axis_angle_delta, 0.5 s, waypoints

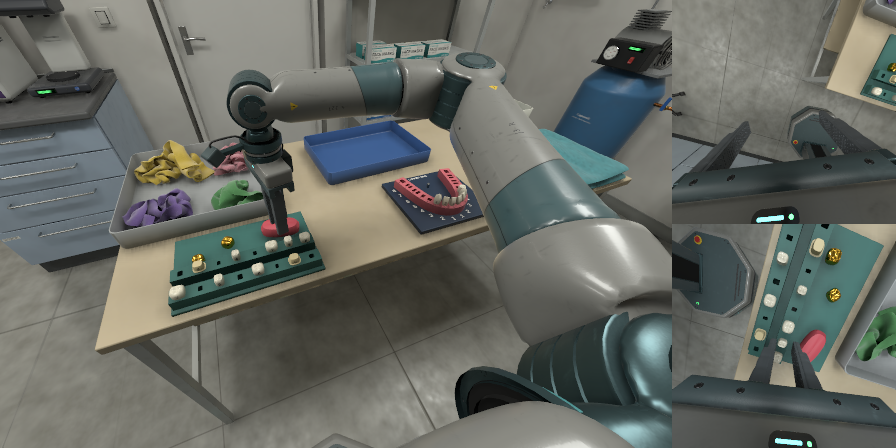R 565 -125 108, 0 -1 -100, 100 8 0, 29. L 440 422 264, 0 0 -100, 33 -94 0, 128. Base. Head -28 44. Camera 128 -37 517, 64 -33 -69, -46 -89 0

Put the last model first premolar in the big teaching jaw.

right position: 0.8 10.7 -1.1; rotation: 0.04 -0.02 -1.00 10.1
left position: 0.0 0.0 0.0; rotation: -0.96 -0.28 0.07 0.1
base: 0.0 0.0 0.0
head: 0.1 0.0
